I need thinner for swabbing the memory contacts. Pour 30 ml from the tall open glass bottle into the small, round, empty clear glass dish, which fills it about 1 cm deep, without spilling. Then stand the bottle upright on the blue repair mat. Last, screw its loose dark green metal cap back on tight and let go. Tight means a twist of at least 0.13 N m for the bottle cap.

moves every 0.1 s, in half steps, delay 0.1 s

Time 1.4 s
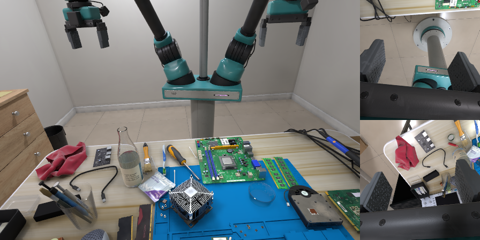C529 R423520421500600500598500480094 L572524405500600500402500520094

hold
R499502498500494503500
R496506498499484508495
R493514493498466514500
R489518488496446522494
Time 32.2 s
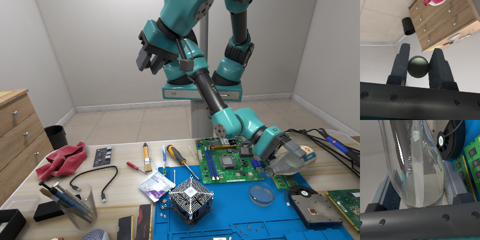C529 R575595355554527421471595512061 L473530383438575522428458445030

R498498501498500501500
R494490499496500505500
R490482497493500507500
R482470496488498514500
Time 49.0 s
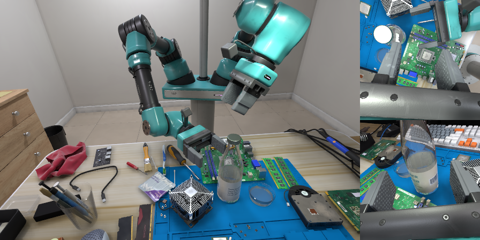C529 R518588359559509420419501441081 L528552363448585487477500597051

hold
hold
hold
hold
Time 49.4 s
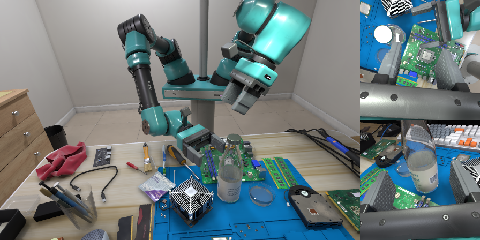C529 R518587359559509420419501441081 L528552363448585487477500597051

hold
hold
hold
hold
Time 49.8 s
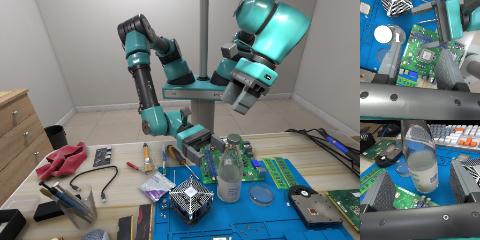C529 R518587359559509420419501441081 L528552363448585488477500597051

hold
hold
hold
hold
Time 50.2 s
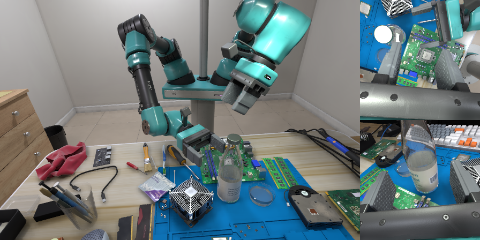C529 R518587359559509420419501441081 L528552363448585488477500597051

hold
hold
hold
hold
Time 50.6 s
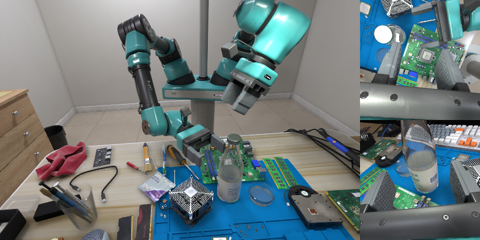C529 R518587359559509420419501441081 L528552363448585488477500597051

done
